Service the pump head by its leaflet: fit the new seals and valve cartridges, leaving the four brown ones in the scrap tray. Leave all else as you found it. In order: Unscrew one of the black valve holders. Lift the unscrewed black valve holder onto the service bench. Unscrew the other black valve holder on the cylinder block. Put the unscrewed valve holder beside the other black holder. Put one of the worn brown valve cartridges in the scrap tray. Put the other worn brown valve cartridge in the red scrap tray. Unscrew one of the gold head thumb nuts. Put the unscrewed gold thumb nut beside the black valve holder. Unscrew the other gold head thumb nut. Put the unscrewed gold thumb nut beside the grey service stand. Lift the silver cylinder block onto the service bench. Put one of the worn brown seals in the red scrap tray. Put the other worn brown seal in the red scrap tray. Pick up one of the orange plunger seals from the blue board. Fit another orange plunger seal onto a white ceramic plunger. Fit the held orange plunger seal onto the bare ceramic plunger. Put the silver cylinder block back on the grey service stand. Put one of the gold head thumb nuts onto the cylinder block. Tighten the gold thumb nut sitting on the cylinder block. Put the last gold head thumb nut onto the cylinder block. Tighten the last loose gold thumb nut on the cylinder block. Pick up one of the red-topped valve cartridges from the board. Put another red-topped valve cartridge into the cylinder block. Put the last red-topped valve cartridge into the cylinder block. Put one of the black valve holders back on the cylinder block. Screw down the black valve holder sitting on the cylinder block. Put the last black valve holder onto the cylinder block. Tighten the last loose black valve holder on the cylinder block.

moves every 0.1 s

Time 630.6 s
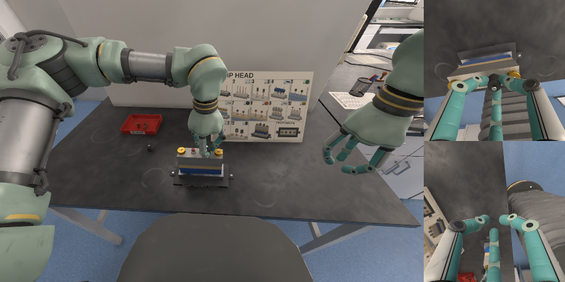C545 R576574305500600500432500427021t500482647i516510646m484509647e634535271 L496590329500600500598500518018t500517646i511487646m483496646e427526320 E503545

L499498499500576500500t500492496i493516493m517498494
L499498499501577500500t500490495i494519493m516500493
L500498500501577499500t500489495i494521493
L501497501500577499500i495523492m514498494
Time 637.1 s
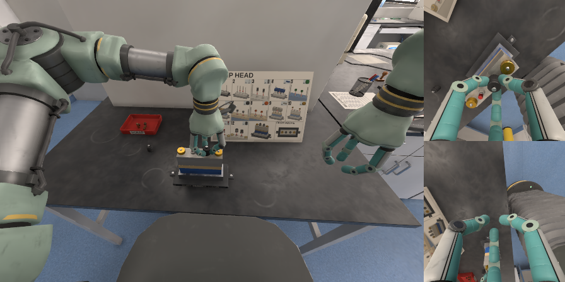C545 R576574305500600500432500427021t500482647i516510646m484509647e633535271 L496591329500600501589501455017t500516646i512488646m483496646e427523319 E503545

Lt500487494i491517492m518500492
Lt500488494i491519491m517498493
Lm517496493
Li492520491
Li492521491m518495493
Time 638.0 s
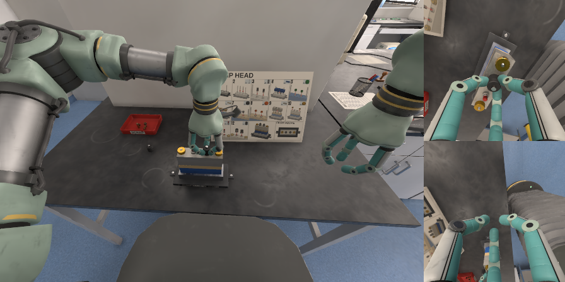C545 R576574305500600500432501427021t500482647i516510646m484509647e634535271 L496591329500600500576500435017t500516646i512487646m484497645e427523319 E503545

L499497500500528500500
L499497500500529500500
L499497500500525500500
L498497500500517500500
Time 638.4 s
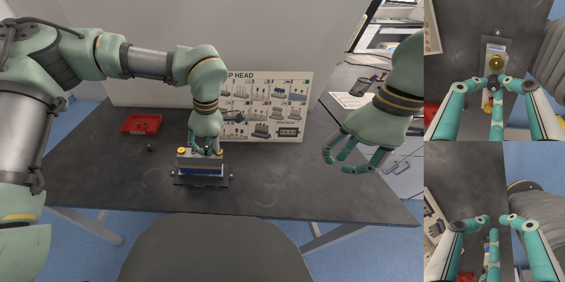C545 R576574305500600500432500427021t500482647i516510646m484509647e634535271 L496591329500600500557500418017t500516646i509485646m483500645e427522319 E503545

hold
L499497501
hold
Lt499487494m515496495
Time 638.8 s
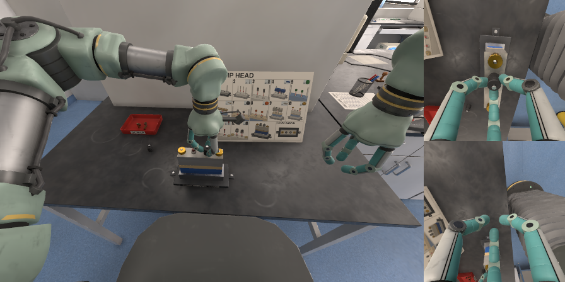C545 R576574305501600500432501427021t500482647i516510646m484509647e634535271 L496591329500600500551500414016t500517647i510487646m488492645e427521319 E503545

Lt499490496i492514494m510499496
Lt500496499i498505499m503500499
Lt500501500i501500500m499500500
Lt500502500i503499500m498499500
Lt500503499i504499499m498499499
Lt500504499i505499500m498498499
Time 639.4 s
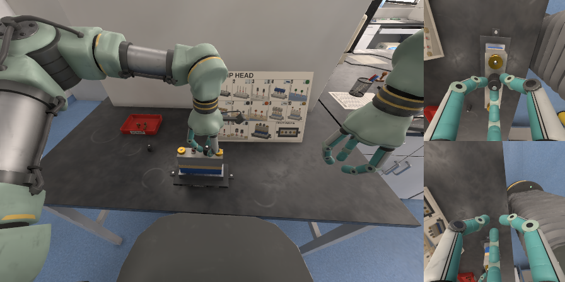C545 R576574305500600500432500427021t500482647i516510646m484509647e634535271 L496590330500600500550500414022t500520647i512485646m484491646e427521319 E503545

Lt500507499i509499500m493496500
Li508501501m492495501
Li507502501m494497501
Lm498499501
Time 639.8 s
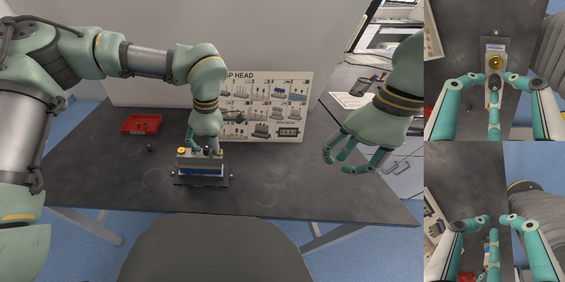C545 R576574305500600500432500427021t500482647i516510646m484509647e634535271 L496590330500600500550500413035t500526646i520485646m478487646e427521319 E503545

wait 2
Lt500502500i503499500m498499500
hold
L499495499
L500488498500498500500
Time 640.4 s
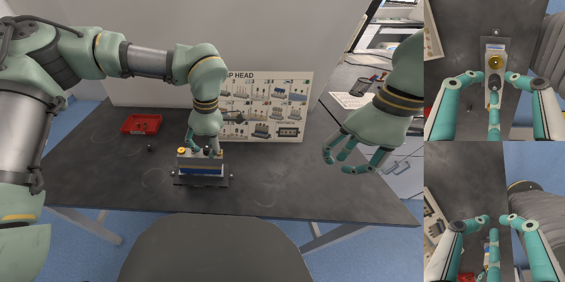C545 R576574305500600500432500427021t500482647i516510646m484509647e634535271 L496590330500600500550500413041t500529646i524485647m475486647e427521319 E503545

L499476499500491500500
L497463500500479500500
L488464504500465500500
L472475511500451500500
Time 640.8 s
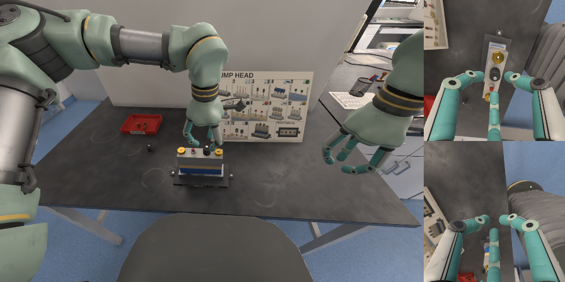C545 R576574305500600500432500427021t500482647i516510646m484509647e634535271 L495581330500600500565500424042t500529646i525485647m475485647e427516317 E503545

L456494518500443500500
L443510524500440500500
L437520528500441500500
L434525530500441500500
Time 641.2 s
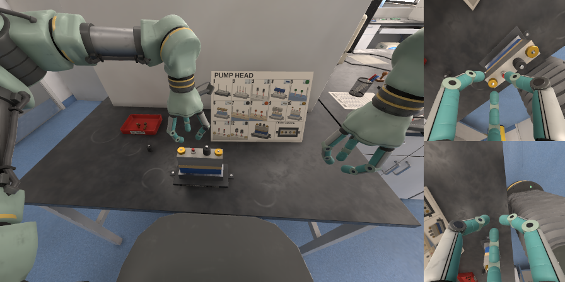C545 R576574305500600500432501427021t500482647i516510646m484509647e634535271 L480582337500600500598500478042t500529646i525485647m475485647e414519314 E503545

L434526531501441500500
L434527531501441500500
L434527530501441501500
L433528530500441501500
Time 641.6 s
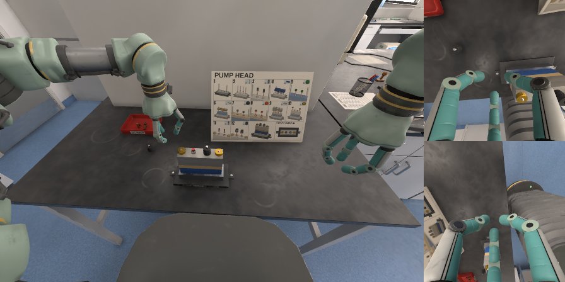C545 R576574305500600500432500427021t500482647i516510646m484509647e634535271 L459590348500600500590500543042t500529646i525485647m475485647e400527310 E503545

L433528530500441501500
L433530529500441500500
L442535525500442500500
L458542517501445500500
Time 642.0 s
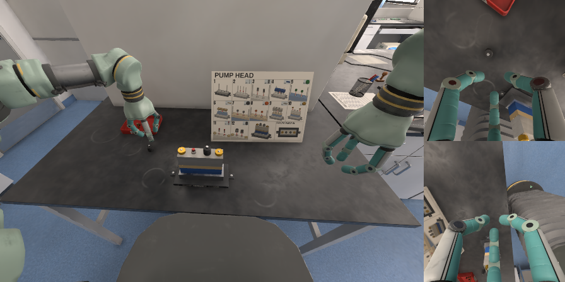C545 R576574305500600500432501427021t500482647i516510646m484509647e634535271 L438600357500600499545501589042t500529646i525485647m475485647e390536306 E503545

L475544510501453501500
L489540504501464501500
L496529501500476501500
L500516499
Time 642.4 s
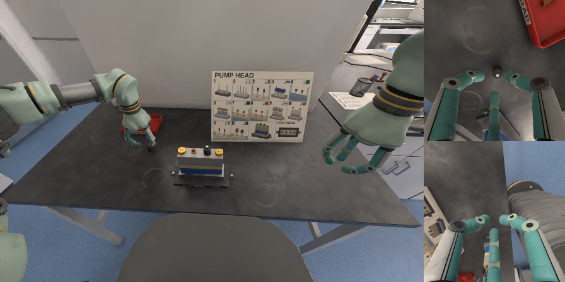C545 R576574305501600500432501427021t500482647i516510646m484509647e634535271 L432614360500600499501501600042t500529646i525485647m475485647e388545305 E503545

L501506499
hold
L500499499
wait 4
L501498499
hold
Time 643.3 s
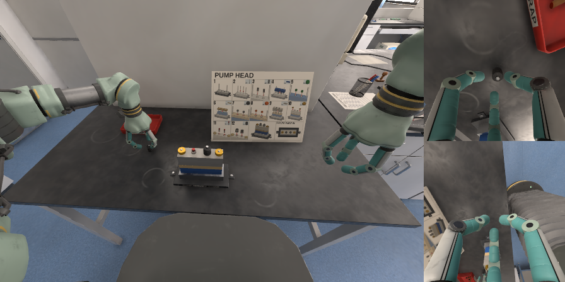C545 R576574305501600500432501427021t500482647i516510646m484509647e634535271 L432616360499600499497501600042t500529646i525485647m475485647e388546306 E503545

hold
L502501502
L503504504
L503508504
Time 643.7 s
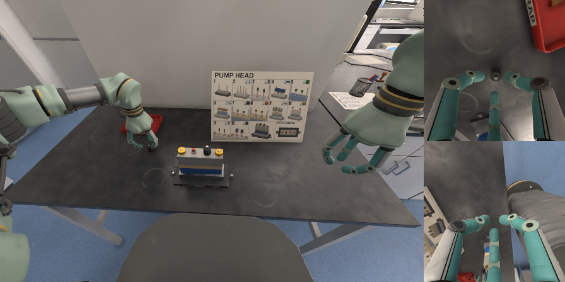C545 R576574305501600500432501427021t500482647i516510646m484509647e634535271 L433617361499600499497501600042t500529646i525485647m475485647e389546307 E503545

L502510503
L501512501
L501511500
L501509499
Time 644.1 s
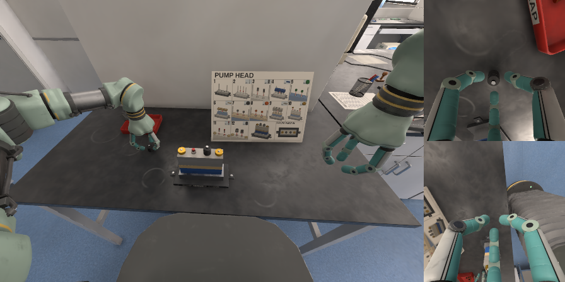C545 R576574305501600500432501427021t500482647i516510646m484509647e634535271 L433620362499600499497501600042t500529646i525485647m475485647e390548308 E503545

L500507499
L500505499
hold
hold
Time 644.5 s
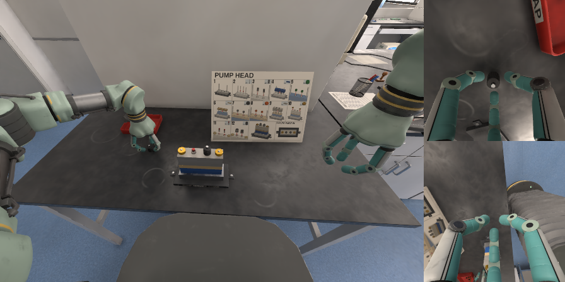C545 R576574305501600500432501427021t500482647i516510646m484509647e634535271 L433622362499600499497501600042t500529646i525485647m475485647e390550308 E503545

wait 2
Lt500496500i495503500m504503500
hold
Lm504503500
Lt500496501i495503500m505502500
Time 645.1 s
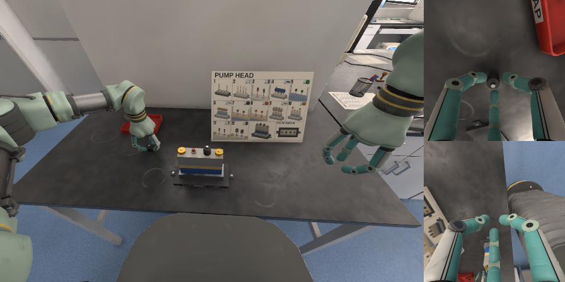C545 R576574305501600500432501427021t500482647i516510646m484509647e634535271 L433622362499600499497501600033t500525646i521488647m479488647e390550308 E503545

Lt500496501i495503500m505502500
Lt500496500i495503500m505502500
Lt500494500i495503500m505503500
Lt500494500i495503500m504503500
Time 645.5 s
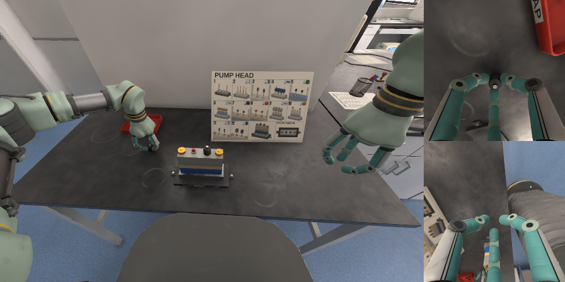C545 R576574305501600500432501427021t500482647i516510646m484509647e634535271 L433622362499600499497501600023t500521647i516491647m484490647e390550308 E503545

Lt500497500i497502500m505503500
Lt500497498i496503497m504503498
Lt500494496i491506494m508505495
Lt500490495i487508493m511507493
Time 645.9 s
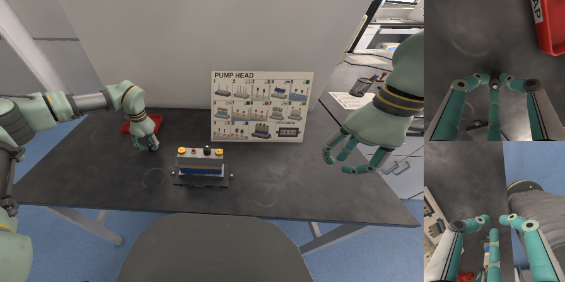C545 R576574305501600500432501427021t500482647i516510646m484509647e634535271 L433622362499600499497501600020t500519647i515492647m485491647e390550308 E503545

Li488507494m511506494
Lt500491496i489506494
L500498499
hold
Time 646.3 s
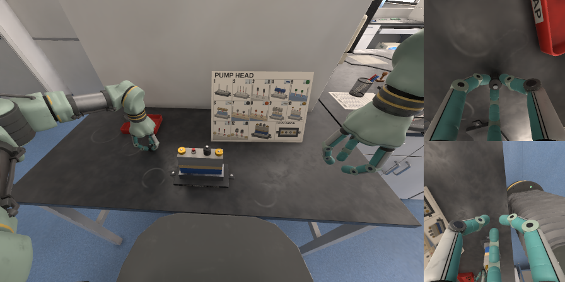C545 R576574305501600500432501427021t500482647i516510646m484509647e634535271 L433622362499600499497501600018t500519646i514492646m486492646e390550308 E503545

hold
L500491499501498500500
L499482499501495500500
L500467498500486500500
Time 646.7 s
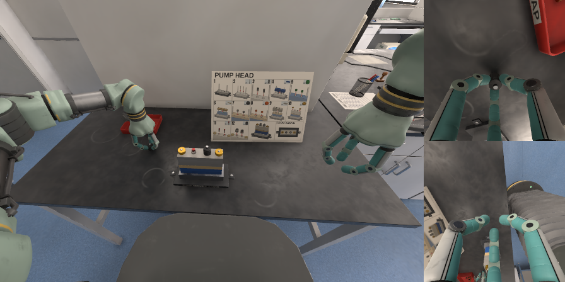C545 R576574305501600500432501427021t500482647i516510646m484509647e634535271 L433621362499600500496500600018t500519646i514492646m486492646e390549307 E503545

L503456496500475500500
L517449489500463500500i490507495
L533448480500454500500
L547451471500450500500
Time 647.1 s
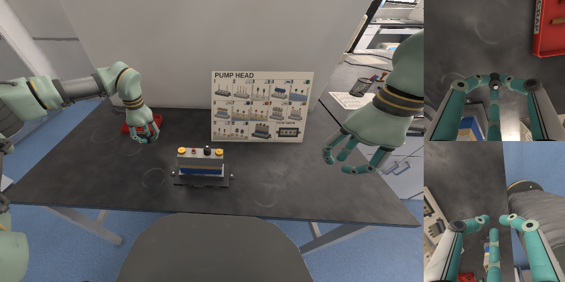C545 R576574305501600500432501427021t500482647i516510646m484509647e634535271 L438606360500600500461500592018t500519646i514492646m486492646e390542307 E503545

L554455466500448500500
L558458463500447500500
L561460461499447500500
L561460461499447499500
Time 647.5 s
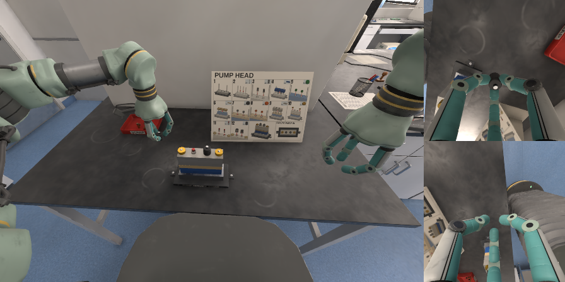C545 R576574305501600500432501427021t500482647i516510646m484509647e634535271 L456592349499600500417499556018t500519646i514492646m486492646e396537310 E503545

L560460461499447499500
L559460463500448499500
L556464465500448500500
L548478470500449500500
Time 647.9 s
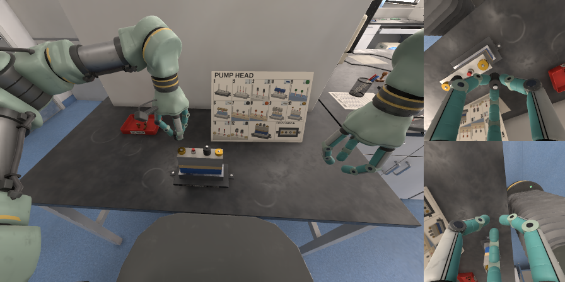C545 R576574305501600500432501427021t500482647i516510646m484509647e634535271 L475580337500600500400500501018t500519646i514492646m486492646e409532316 E503545

L538495475499452500500
L523510483499462499500
L511517491499474499500
L503514496500485499500
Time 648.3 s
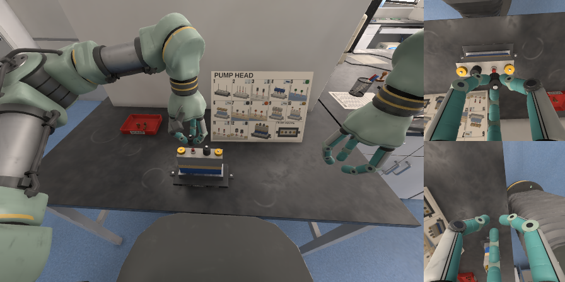C545 R576574305500600500432500427021t500482647i516510646m484509647e633535271 L485580331500600500410500457018t500519646i514492646m486492646e417535320 E503545

L500508498
hold
hold
hold
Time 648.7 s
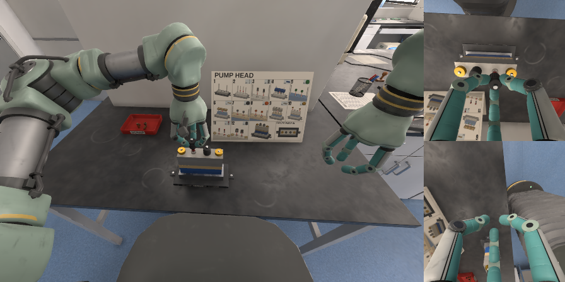C545 R576574305500600500432500427021t500482647i516510646m484509647e634535271 L485583331500600500413500451018t500519646i514492646m486492646e417537321 E503545

Li490508494
hold
hold
L498499499
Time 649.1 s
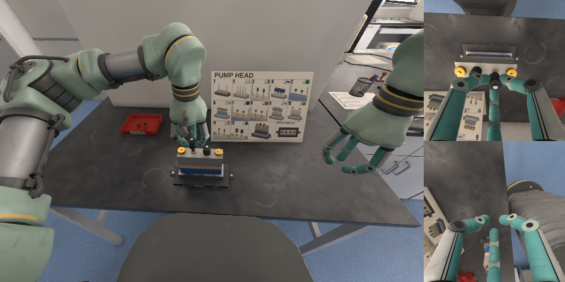C545 R576574305500600500432500427021t500482647i516510646m484509647e634535271 L485583331501600500412500452018t500519646i514492646m486492646e417537321 E503545

hold
L498499499
L498499499
hold
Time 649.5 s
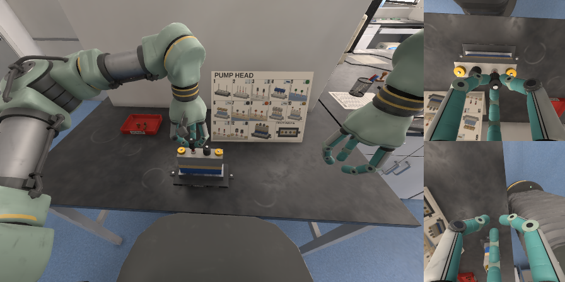C545 R576574305500600500432500427021t500482647i516510646m484509647e634535271 L485583331501600500412500452018t500519646i514492646m486492646e417537321 E503545

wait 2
L499500498
L499501497
L499503497
L499505497
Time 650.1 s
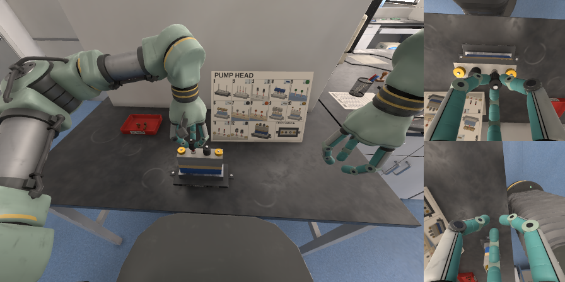C545 R576574305500600500432500427021t500482647i516510646m484509647e634535271 L485583330500600500412500452018t500519646i514492646m486492646e417538321 E503545

L499506498
L499506499
L499505500
L499504499
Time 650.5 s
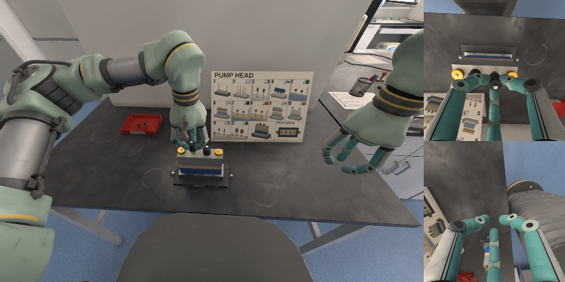C545 R576574305500600500432500427021t500482647i516510646m484509647e634535271 L485585330500600500412500452018t500519646i514492646m486492646e417539321 E503545

hold
L499501499
hold
hold
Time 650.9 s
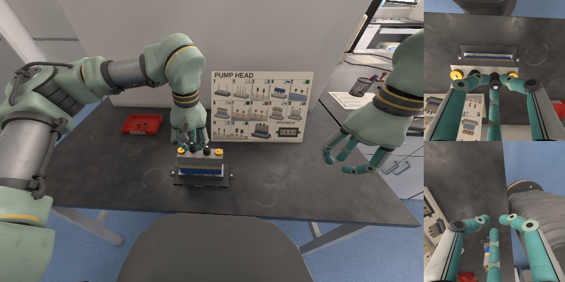C545 R576574305500600500432500427021t500482647i516510646m484509647e634535271 L485586330500600500412500452018t500519646i514492646m486492646e417540321 E503545

hold
Lt500491496i490507495
L499500498
L499502498
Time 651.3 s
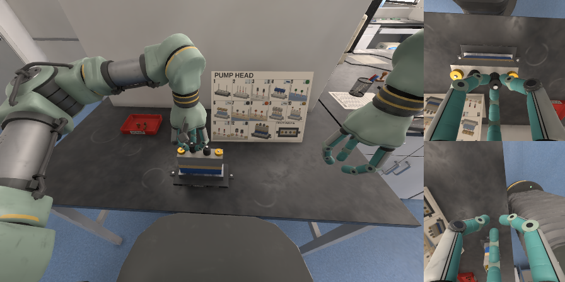C545 R576574305500600500432500427021t500482647i516510646m484509647e634535271 L485587330500600500412500452018t500519646i514492646m486492646e416540321 E503545

L499504498
L499504499
L498504499
L498503499i489505494
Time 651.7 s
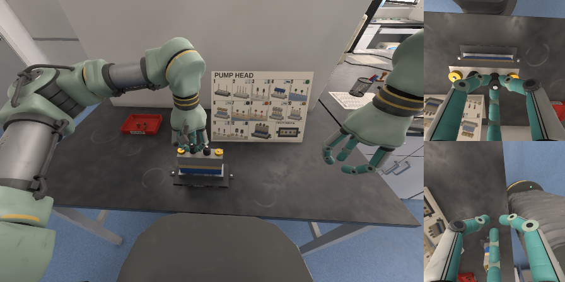C545 R576574305500600500432500427021t500482647i516510646m484509647e634535271 L485588330501600500412500452013t500516645i513494646m489493645e416541321 E503545

Li490504495
hold
hold
L499499499
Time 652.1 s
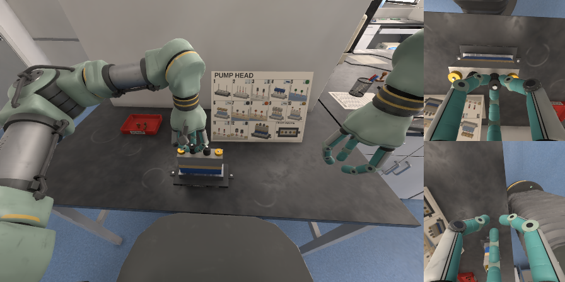C545 R576574305500600500432501427021t500482647i516510646m484509647e634535271 L485588330501600500412500452015t500517645i514493646m488493645e416541321 E503545

L499498499
L499498498
L498499498
hold
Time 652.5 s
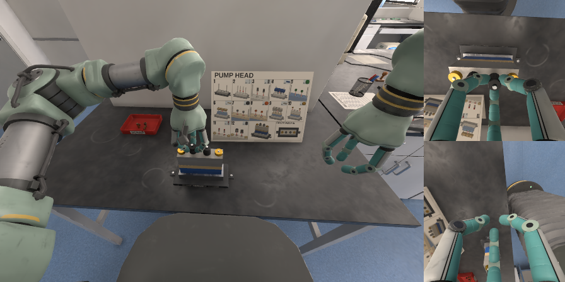C545 R576574305500600500432500427021t500482647i516510646m484509647e634535271 L485588330500600500412500452018t500518646i515492647m486492646e416541321 E503545

hold
Lt500492497i488508493m510505495
L499501499
hold
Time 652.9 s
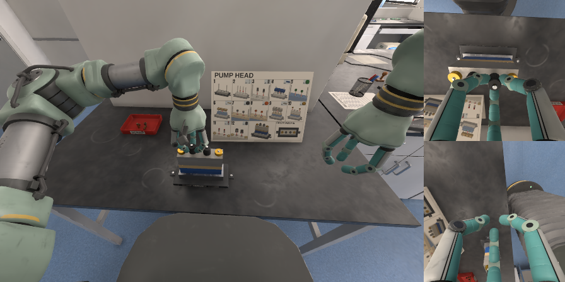C545 R576574305500600500432500427021t500482647i516510646m484509647e634535271 L485588330501600500412500452018t500518646i515492647m487492646e416541321 E503545

L499502499
hold
hold
hold
L499500499
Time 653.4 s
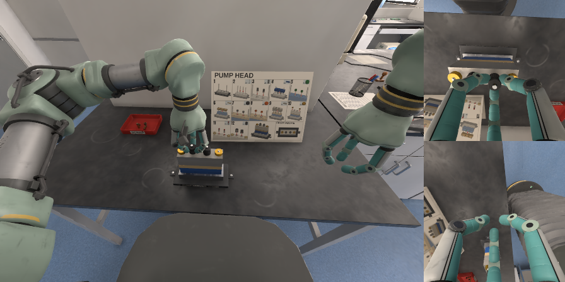C545 R576574305500600500432501427021t500482647i516510646m484509647e634535271 L485588330501600500412500452018t500518646i515492647m487492645e416541321 E503545

L499498499
L499498500m509503496
L499498501
hold
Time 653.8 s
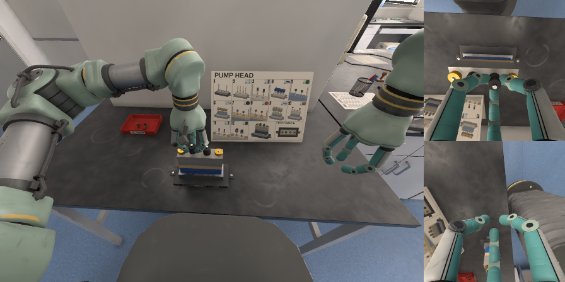C545 R576574305500600500432500427021t500482647i516510646m484509647e634535271 L485588330500600500412500452018t500518646i515492647m487492645e416541321 E503545

hold
L500500499
L500501499
L500502499
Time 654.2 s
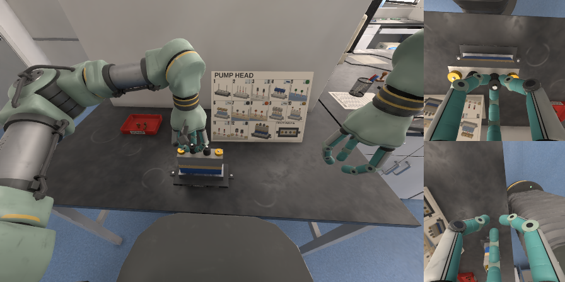C545 R576574305500600500432500427021t500482647i516510646m484509647e634535271 L485589330501600500412500452013t500516645i513494645m489492645e416541321 E503545

L499502499
L499502499
hold
hold
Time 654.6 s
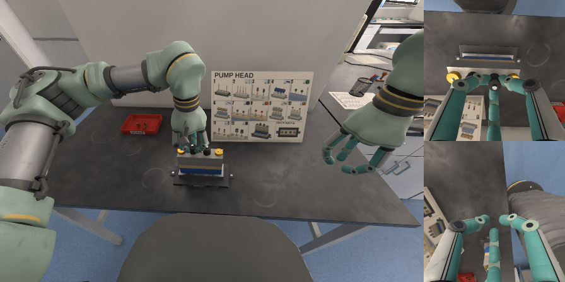C545 R576574305500600500432500427021t500482647i516510646m484509647e634535271 L485590330500600500412500452016t500517646i514493646m487492645e416542321 E503545

L499499499
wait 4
L500498498
hold
hold
L500498498500502500500t500491496i484509491m512506494
L500498498500504500500t500490496m513506494
L500498498500506500500
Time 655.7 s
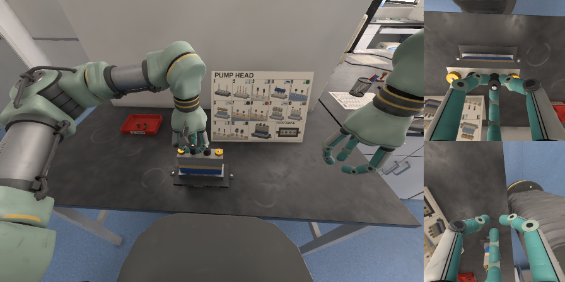C545 R576574305500600500432500427021t500482647i516510646m484509647e634535271 L485589330500600500412500453018t500517646i515492647m486492646e417542321 E503545

L500498498500508500500
L499498498500519500500
L499498498500533500500
L499498499500551500500
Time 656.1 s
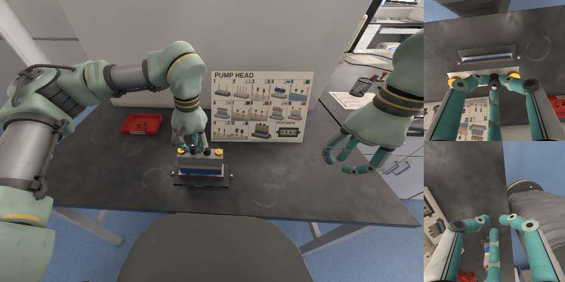C545 R576574305500600500432500427021t500482647i516510646m484509647e634535271 L485589330500600499405500470018t500517646i514491646m486492646e416540321 E503545

L499498499500565499500
L499498498500574499500
L499498498500578499500
L499498498500579500500m514504493
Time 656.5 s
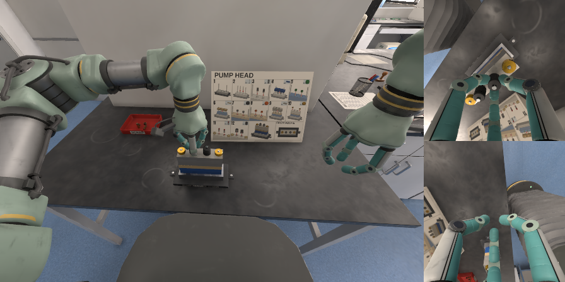C545 R576574305500600500432500427021t500482647i516510646m484509647e634535271 L485589330500600500410500543018t500517646i514491646m486492646e416536320 E503545

L499498499500579500500
L499498499500579500500
L499498499500580500500
L499499498500580500500i486513491m516500493
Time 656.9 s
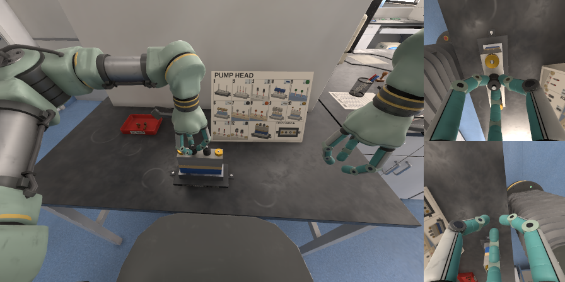C545 R576574305500600500432500427021t500482647i516510646m484509647e634535271 L485589330500600499476501597017t500517646i513489647m485493646e415531319 E503545

L499499499501580500500
L499498499500580500500
L499498499500580500500
L498498499500580500500
